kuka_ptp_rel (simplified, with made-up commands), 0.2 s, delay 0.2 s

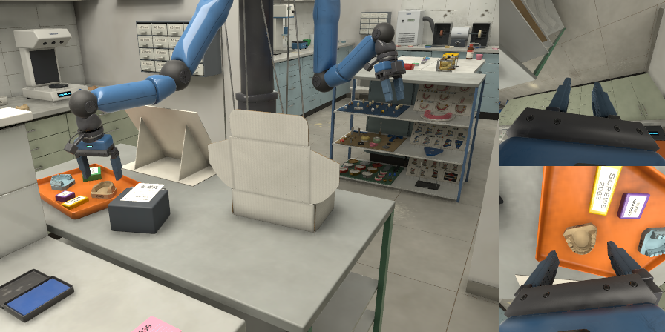R joints 68 34 56 -5 -99 147, 253 -704 70, -14 11 -98, -59 -81 -1, 92. L joints 13 -8 140 5 -111 -10, 405 271 224, 38 0 -93, 0 100 0, 41. Torso joints 843. Base. Camera 1505 -815 526, -85 40 -35, 44 90 -2

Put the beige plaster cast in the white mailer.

R: PTP_REL {A1 -0.10, A2 0.66, A3 -3.84, A4 0.01, A5 3.19, A6 0.38}
L: PTP_REL {A1 0.14, A2 0.00, A3 -0.03, A4 0.08, A5 0.02, A6 -0.09}
